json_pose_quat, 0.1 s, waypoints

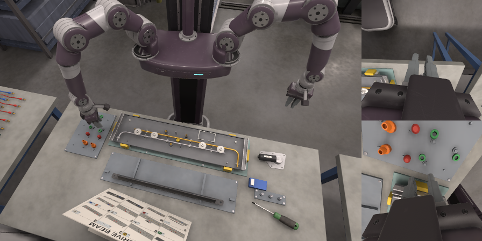R 337 -423 92, 0 1 -100, -92 -40 0, 26. L 165 533 162, 0 -1 -100, 27 96 -1, 16. Base. Camera 805 87 1015, -49 -8 -87, -12 99 -2
{"right": {"position": [0.337, -0.423, 0.092], "rotation": [0.003, -0.837, 0.548, 0.004], "gripper": 0.026}, "left": {"position": [0.165, 0.533, 0.162], "rotation": [0.001, 0.137, 0.990, -0.003], "gripper": 0.016}, "base": [0.000, 0.000, 0.000]}

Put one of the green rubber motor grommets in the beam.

{"right": {"position": [0.327, -0.490, 0.081], "rotation": [-0.002, -0.806, 0.592, 0.005]}, "left": {"position": [0.165, 0.534, 0.162], "rotation": [0.001, 0.138, 0.990, -0.003], "gripper": 0.015}, "base": [0.000, -0.001, 0.001]}
